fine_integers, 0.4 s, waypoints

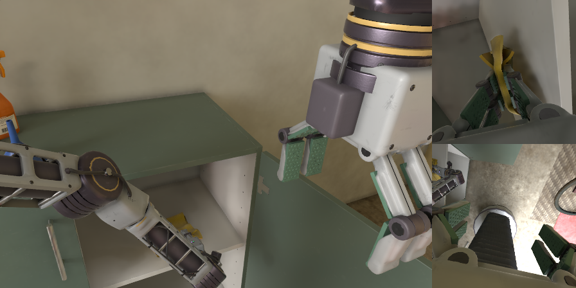R 507 29 1100, 0 0 -100, 0 -100 0, 112. L 529 584 522, 1 95 -32, -1 -32 -95, 10. Camera 298 -136 1306, 37 78 -50, 91 -41 4
50681,2862,110005,31399,1,-35,11192,52857,58427,52209,-18997,210,-27,1004

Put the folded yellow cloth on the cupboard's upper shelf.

50683,2867,109997,31406,3,-16,11200,52847,57362,51565,-19544,187,-63,560
